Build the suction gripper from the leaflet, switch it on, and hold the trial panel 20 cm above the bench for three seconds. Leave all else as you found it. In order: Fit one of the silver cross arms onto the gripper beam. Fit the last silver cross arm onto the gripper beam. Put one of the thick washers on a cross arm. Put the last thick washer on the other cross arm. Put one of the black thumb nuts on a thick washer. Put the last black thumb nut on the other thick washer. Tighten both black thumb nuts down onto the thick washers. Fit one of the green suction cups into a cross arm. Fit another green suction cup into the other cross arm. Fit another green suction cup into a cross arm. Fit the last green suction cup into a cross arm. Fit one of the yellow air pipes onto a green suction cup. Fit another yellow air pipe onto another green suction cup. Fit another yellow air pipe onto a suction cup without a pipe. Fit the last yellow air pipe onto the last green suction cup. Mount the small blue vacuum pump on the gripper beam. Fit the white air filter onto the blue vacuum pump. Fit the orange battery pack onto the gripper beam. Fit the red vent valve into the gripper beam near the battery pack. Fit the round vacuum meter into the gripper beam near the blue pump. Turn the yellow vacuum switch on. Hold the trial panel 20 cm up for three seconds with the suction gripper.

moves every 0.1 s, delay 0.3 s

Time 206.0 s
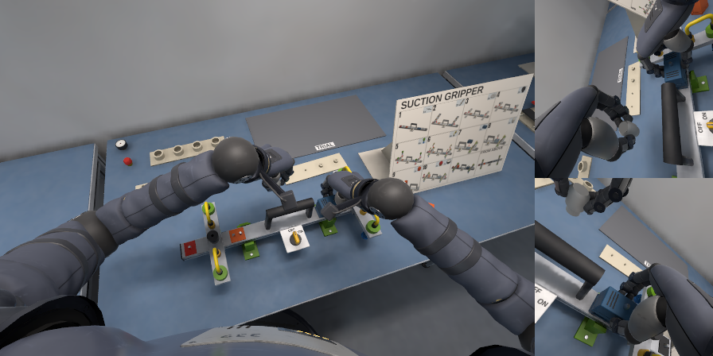C556 R543641327500600500471500596028t515524624i523568625m507568625r490543556l478542551e609605249 L506623331493600506431500428015t514467624i524437625m506438625r490457556l478459551e420606293 E506557

R500504500
R500504499
R500504499499500500500
hold
Lt504478492i498514495m499509497l500499500
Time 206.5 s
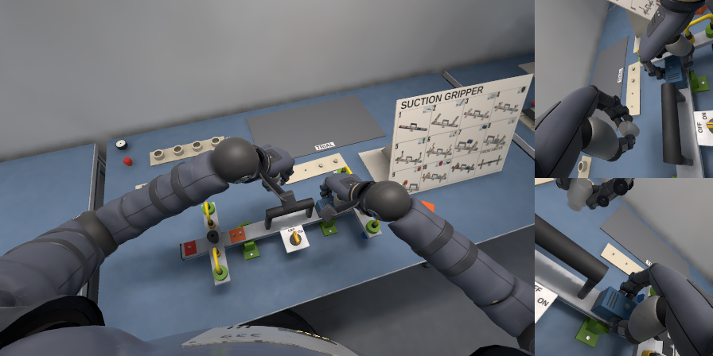C556 R543643327500600500471500596028t515524624i523568625m507568625r490543556l478542551e608606249 L506623331493600506431500428015t514467624i524437625m506438625r490457556l478459551e420606293 E506557

hold
Rt501513497i500494499m499494498
Rt500499500i500499500m500499500 L500500500
R499502499t500498500i500501500m500501500
R500501499t500498500i500503500m500503500
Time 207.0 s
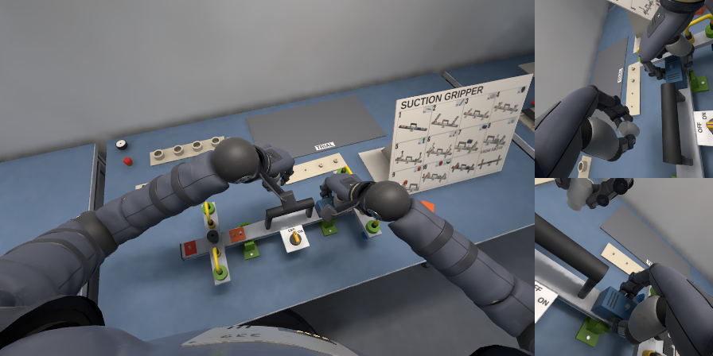C556 R543643327500600500471500596028t515524624i523568625m507568625r490543556l478542551e608606249 L506623331493600506431500428015t515467624i524437625m506438625r490457556l478458551e420606293 E506557

R500495499t500497500i500504500m500504500
R500485499t500493500i500508500m500509500r500499502l500499501
R501477500i500507500r500497503l500498504 L503496499
R504472500t500496500r500498506l500499503 L508488498
R516472501500497500500t500495500i500506500m500505500r500499504l501499506 L521485496
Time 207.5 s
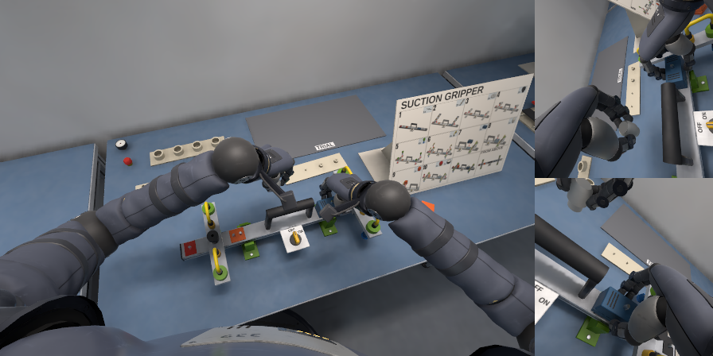C556 R543642327500600499471501596037t515520624i523572625m507572625r490543556l478542551e608606249 L506623331493600506431500428015t515467624i524437625m506438625r490457556l478458551e420606293 E506557

R535475502500492500500r500500503 L538487495
R551482502500486500500r500500502l501499504 L554494493
R559487502500481501500r500500502 L563500492
R562493501500479501500r500500502 L560508493
R562497501500478501500r500500502 L551518495
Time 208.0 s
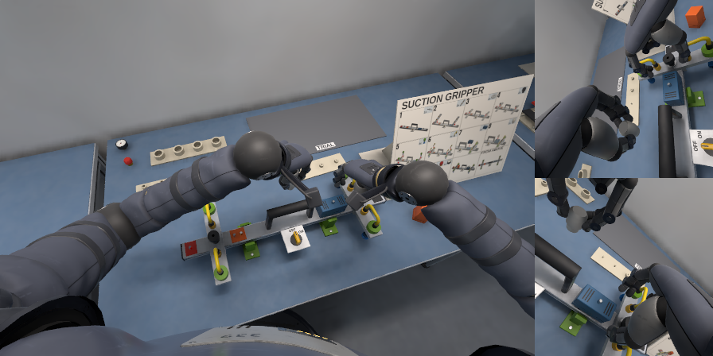C557 R553628327500600500464501593055t515512624i523582626m507581625r490540562l479539558e616599250 L518618329494600506431500428015t515467624i524437625m505438625r490457556l478458551e431606297 E506557

R560501502500478500500r500500502 L534524497
R559504504500477500500 L516524499e507504495
R559510504500477500500 L504518500
R558516504500477501500 L500509500
R550526502500479501500 Lt502478492
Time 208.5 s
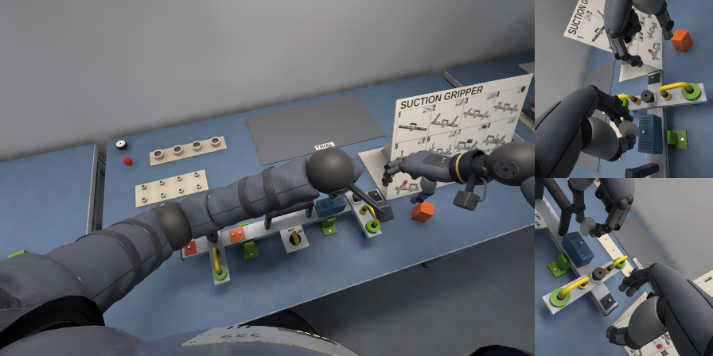C556 R585626328500600500431501572056t515511624i523582626m507582625r490540566l479539560e632575239 L543626326492600506431499428015t515467624i524437625m505438625r490457556l478458551e455607297 E506557

R540536501501483500500
R526539501500489499500
R512533501500494499500
R502521501
R499509499 L499500500
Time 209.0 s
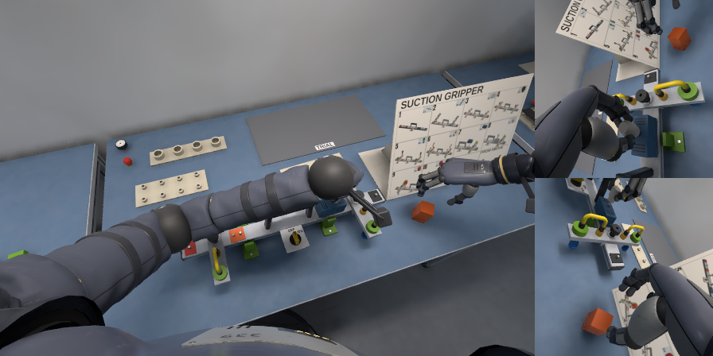C556 R611639329499600500410499544056t515511624i523582626m507582625r490540566l479539560e631578243 L544629326493600507431500428015t514467624i524437625m505438625r490457556l478458551e454608296 E506557

hold
hold
hold
L498503500501500498500
L497505499501500496500
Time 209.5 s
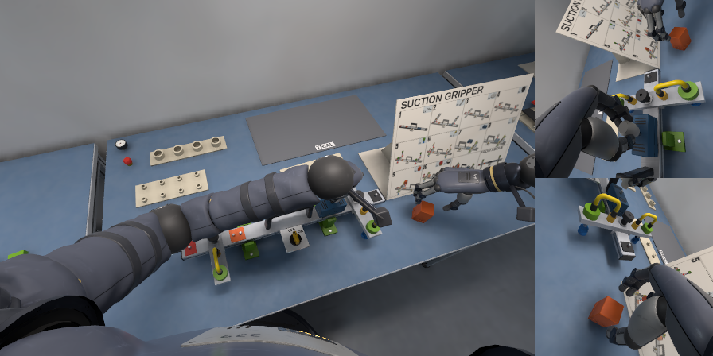C556 R613647329499600500409499541056t515511624i523582626m507582625r490540566l479539560e628583246 L544629326493600506431500428015t514467624i524437625m505438625r490457556l478458551e454608296 E506557

L498504498501500497500
hold
hold
hold
hold
